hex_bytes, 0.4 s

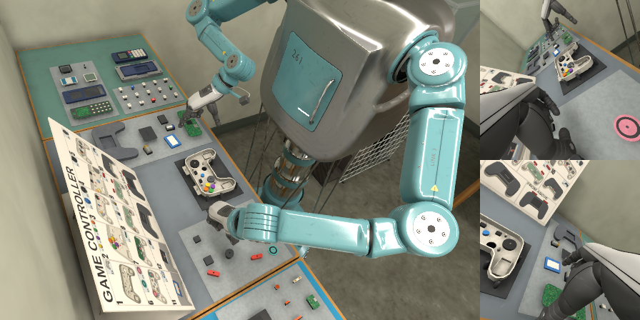R -22 687 717, 0 100 -1, -97 0 -23, 72, tips 15 -12 123, 15 105 124, 6 44 74. L 64 715 370, 3 100 -3, 69 -4 -72, 16, tips 17 -25 106, 17 -69 108, 6 -43 74. Base. Camera 756, 12 76 64, 99 -15 0

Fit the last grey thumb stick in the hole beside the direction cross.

8008008008008008004008008008008008008008008008006DF9F983E86D8067B7D72800800800800800800800800800800800800
